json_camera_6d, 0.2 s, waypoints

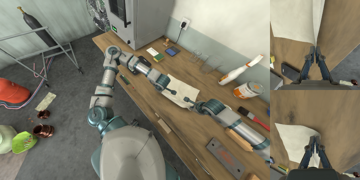R 406 129 638, 16 21 96, -52 85 -9, 2. L 188 0 705, 17 21 96, -52 85 -9, 3. Base. Camera 1589, 0 -46 -89
{"right": {"position": [0.406, 0.129, 0.638], "rotation": [0.836, 0.489, -0.248, -0.524, 0.847, -0.094], "gripper": 0.002}, "left": {"position": [0.188, 0.000, 0.705], "rotation": [0.836, 0.486, -0.254, -0.522, 0.848, -0.095], "gripper": 0.003}, "base": [0.000, 0.000, 0.000]}

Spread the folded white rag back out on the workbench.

{"right": {"position": [0.393, 0.160, 0.648], "rotation": [0.837, 0.487, -0.251, -0.533, 0.830, -0.166], "gripper": 0.000}, "left": {"position": [0.172, 0.034, 0.714], "rotation": [0.835, 0.488, -0.253, -0.533, 0.831, -0.160], "gripper": 0.005}, "base": [0.000, 0.000, 0.000]}
